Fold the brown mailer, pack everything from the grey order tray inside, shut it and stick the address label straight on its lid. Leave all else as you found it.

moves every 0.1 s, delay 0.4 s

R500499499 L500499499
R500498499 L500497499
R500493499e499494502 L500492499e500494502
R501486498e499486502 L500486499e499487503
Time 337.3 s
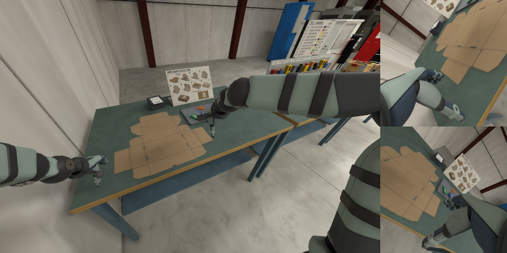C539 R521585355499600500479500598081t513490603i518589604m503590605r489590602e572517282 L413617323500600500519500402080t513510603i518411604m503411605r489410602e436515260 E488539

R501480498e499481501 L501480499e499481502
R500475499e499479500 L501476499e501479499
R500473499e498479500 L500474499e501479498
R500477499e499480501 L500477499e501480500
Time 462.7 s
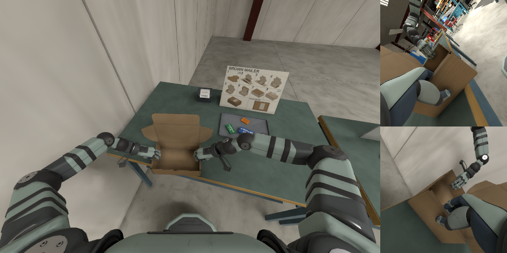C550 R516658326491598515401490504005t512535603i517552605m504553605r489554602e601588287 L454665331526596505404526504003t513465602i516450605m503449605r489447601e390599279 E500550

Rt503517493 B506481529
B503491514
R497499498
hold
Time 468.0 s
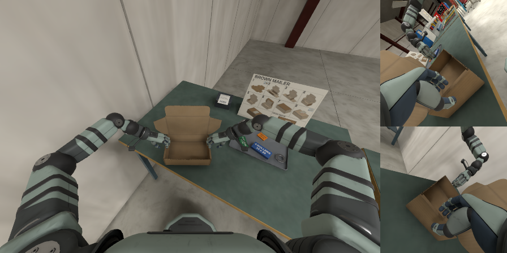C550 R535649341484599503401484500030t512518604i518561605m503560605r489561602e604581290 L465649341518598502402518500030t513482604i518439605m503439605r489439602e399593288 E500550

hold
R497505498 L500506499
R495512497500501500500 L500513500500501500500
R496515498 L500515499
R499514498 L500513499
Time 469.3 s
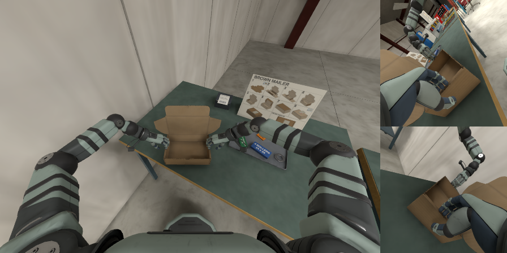C550 R533652342480598501402480501029t512518604i518559605m503559604r489561602e603584293 L465652343519598501402519501029t513482604i517440605m503440603r489439602e400594291 E500550

R501492499m501502502 L499492498
R501486499t500498500i500502500m500504502r500501500 L499485498
R516485505502500498500t500495501i501504500m500505500r500505500 L490481497500499500500m500501499
R535490513503500498500t500491501i501507500m500507499r500508500e502492499 L478483495500498499500e490493494
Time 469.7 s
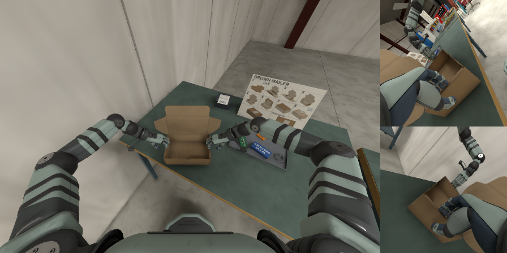C550 R534652342480598501402480501030t512518604i518560605m503560605r489561602e603583293 L464652343519598501402519501030t513482604i518439605m504440604r489439602e400594290 E500550

R545498516503500497500t501489500i501509500m500509499r500511500e500494500 L472485496500498499500m500502498e490494491
R547505517504500496500t501488500i500511500m500510499r500511500e499495501 L471486498500498499500
R547509516505499495500t500490500i500509500m500509500r500510500e497496502 L471486499500498499500
R546511515505499494500t500494500 L471486498500497499500e488483492
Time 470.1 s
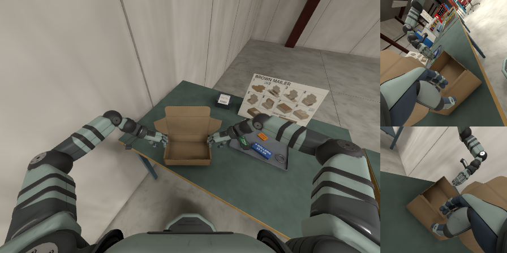C550 R537648341483599501401483501035t512517604i517564606m504564607r489562602e605579290 L463646340517598500402517500031t513482604i518439605m504437607r489439602e398591287 E500550

R546512514505500494500r500503500 L471486497e490481493
R547511513505500495500 L470485497500498499500e493483493
R547511514505500495500e489498509 L471485497500497499500e494484494
R545511514505500494500e488499510 L472486497e495484495
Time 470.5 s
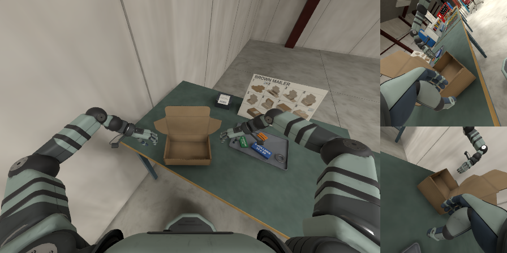C550 R557649350488599507401488500059t513504605i518575606m503575605r489575602e605577289 L450640340519598501402519497030t513482604i518439605m504440605r489439602e393588283 E500550

R530507509504500496500e491502507 L481491498500499500500e498489498
R511502502
L500499498500500500500
R500500498
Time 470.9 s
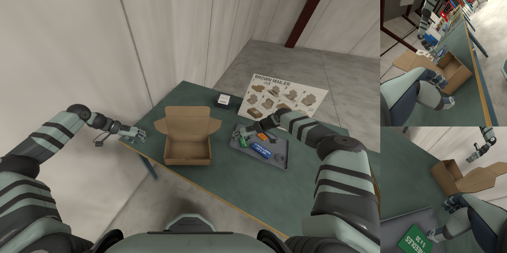C550 R578655357496599514400496499064t513501605i518577606m503578606r489578602e603577292 L437634340520598501402520493030t513482604i518439605m504440605r489439602e388580278 E500550

R500500499i500501500
R500510504t500501500
R500522509t500507500i500497500m500498499
R500525508t500500499i500499500m500499500
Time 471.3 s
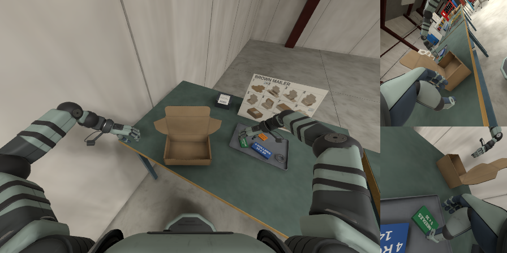C550 R586656359499598517400500499064t513501605i518577606m503578606r489578602e601577293 L432632339521598501402521493030t513482604i518439605m504440605r489439602e387577277 E500550

R499520502t500503500i500499500m500499500
R500514498t500496500m500501500
R500510497
R500506497
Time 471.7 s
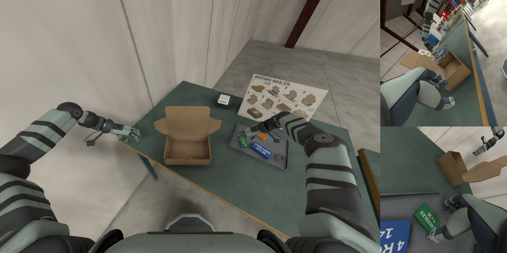C550 R586661362499599517400499499062t513503605i518578606m503578606r489578602e597582296 L432632340520598502402521493030t513482604i518439605m504440605r489439602e387577277 E500550

hold
R500500499500501499500
Ri500501500m500499500r500498500
Rt500503500i500498500m500495500r500495500
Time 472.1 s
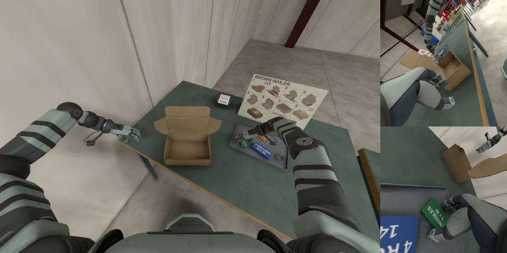C550 R586669363499599517400500499062t513502605i518576606m503577605r489578602e593588297 L432632339520598502402521493030t513482604i518439605m504440605r489439602e387577277 E500550

Rt500507500i500494500m500492500r500491500
Rt500510500i500490500m500490500r500490500
Rt500511500i500490500m500489500r500489500
Rt500510500i500489500m500495500r500495500
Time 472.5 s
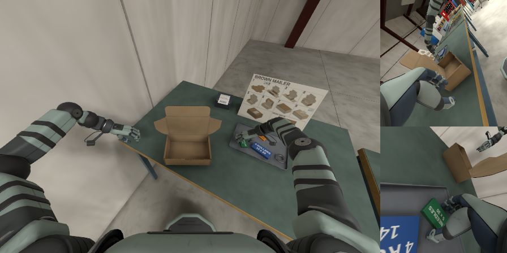C550 R586669363500599517400500500063t513501605i518577606m503577605r489578602e593589298 L432632339521598502402521493030t513482604i518439605m504440605r489439602e387577277 E500550

Rt500504500i500490500m500495500r500495500
Ri500500499m500498499r500498500
Rt500508499i500499500m500496499
Rt501516497i500496499m500495498
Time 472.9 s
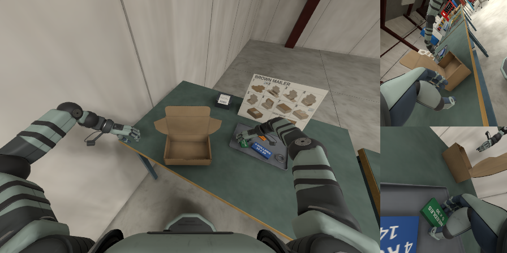C550 R586669363500598517400500500046t513510605i518571606m504567605r489567602e593589298 L432632339521598502402521493030t513482604i518439605m504440605r489439602e387577277 E500550

Rr500498500
R500496498t500517497i500491499m500491499
R500490497i500490499m500490499r500497500
R500481498m500489498
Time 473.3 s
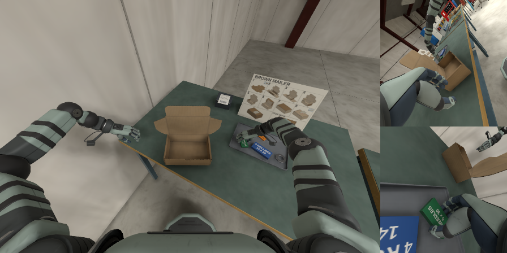C550 R586669363500598517400500500041t513513605i518567605m503566605r489563602e593588298 L432632339521598502402521493030t513482604i518439605m504440605r489439602e387577277 E500550

R500475498t499512498i500494499m500491498
R500481498
R500491498t499515497i500493499r500498500
Rt500517497
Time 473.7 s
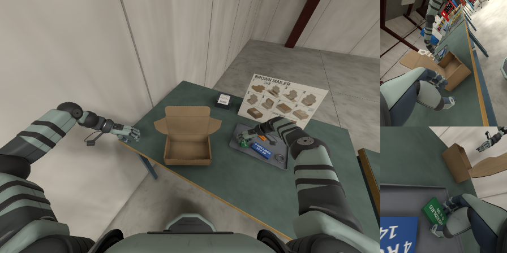C550 R586667363500599517400500500039t513514605i518566605m503566606r489562602e594586297 L432632339521598501402521493030t513482604i518439605m504440605r489439602e387577277 E500550

Rt500518496i500492499
R498499498m501491497
R488485493
R475469487
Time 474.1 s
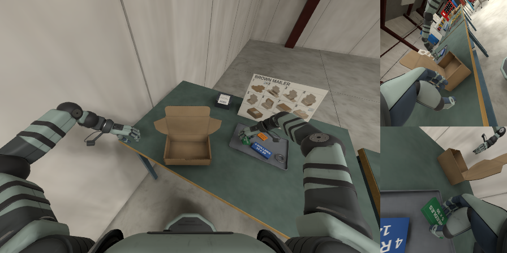C550 R586660363500598517400500500039t513513605i518566605m503565606r489561602e597581296 L432632339521598502402521493030t513482604i518439605m504440605r489439602e387577277 E500550

R462469482 L500499498
R454480479
R451488478500501501500
R450492479
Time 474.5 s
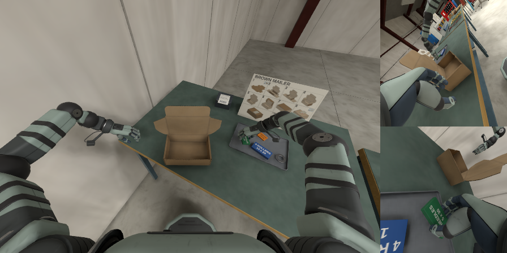C550 R584658362500599517400500500039t513514604i518566605m503565606r489561602e599578294 L432632339520598501402521493030t513482604i518439605m504440605r489439602e387577276 E500550

R450493479
R450492478
R449494484
R447497493
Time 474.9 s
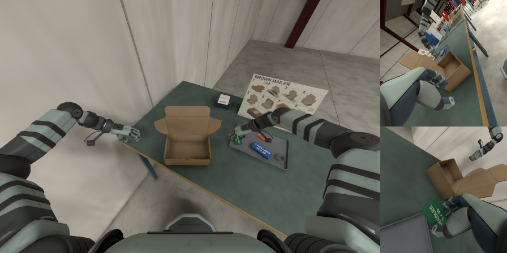C550 R566648354500598518400500501039t513514604i518565605m503565606r489561602e607570289 L432632340521598502402521493030t513482604i518439605m504440605r489439602e387577277 E500550

R445500497t499518497m500491498r501497499e475507522
R445500498
R446500498
R447499498
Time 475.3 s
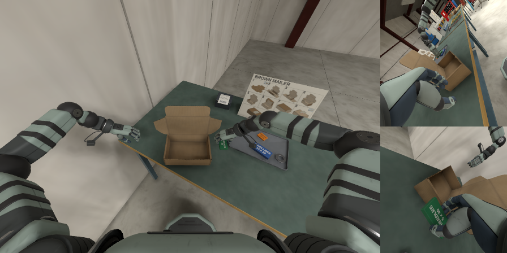C550 R543646346500598518400500501039t513514604i518565605m503565606r489561602e605568290 L432632340521598501402521493030t513482604i518439605m504440605r489439602e387577277 E500550

R447499497
R447499498e461506518
R446500498501500500500e456508515
R448501498e457507513
